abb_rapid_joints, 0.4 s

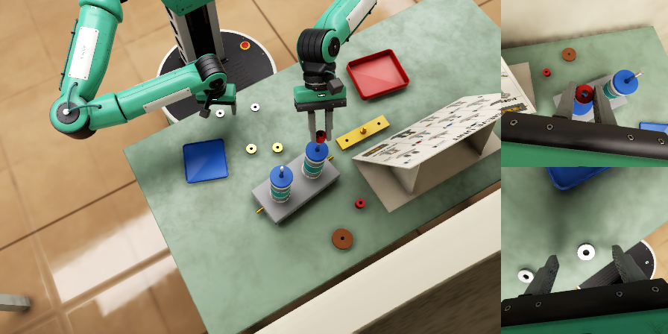R joints 73 44 -86 127 -105 91 -62, 429 -150 31, 0 0 -100, -57 -82 0, 78. L joints 99 19 -86 84 -112 66 -134, 750 -22 275, 61 -28 -74, -42 -91 0, 25. Torso joints 505. Base. Camera 1042 -342 1155, -33 15 -93, 51 86 -5
T_ROB_R: MoveAbsJ [73.4,44.2,-86.3,127.4,-104.5,90.8,-62.5], vmax, fine, tool0;
T_ROB_R: g_MoveTo 77.9;
T_ROB_L: MoveAbsJ [98.5,19.2,-86.3,84.4,-111.9,65.9,-134.3], vmax, fine, tool0;
T_ROB_L: g_MoveTo 24.6;
Set_torso [504.9];
Set_base [0.0,0.0,0.0];

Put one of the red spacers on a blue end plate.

T_ROB_L: MoveAbsJ [98.2,19.3,-86.5,84.4,-112.2,65.6,-134.2], vmax, fine, tool0;
T_ROB_L: g_MoveTo 0.3;
